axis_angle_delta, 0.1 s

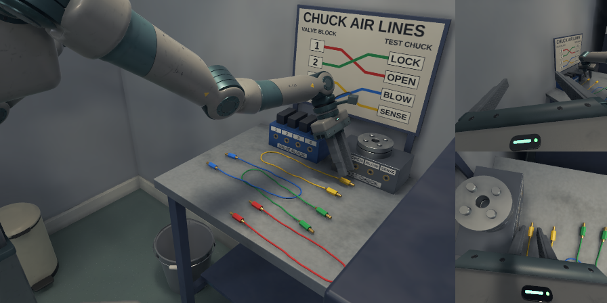R 737 -425 49, -1 -47 -88, -100 1 0, 30. L 589 322 365, 84 -54 -7, -54 -84 -2, 128. Base. Camera -135 -795 629, 62 61 -50, 69 -72 -2

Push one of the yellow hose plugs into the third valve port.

right position: -0.1 -0.1 -2.3; rotation: -0.02 -0.01 -1.00 1.2
left position: 0.0 0.0 0.0
base: 0.0 0.0 0.0
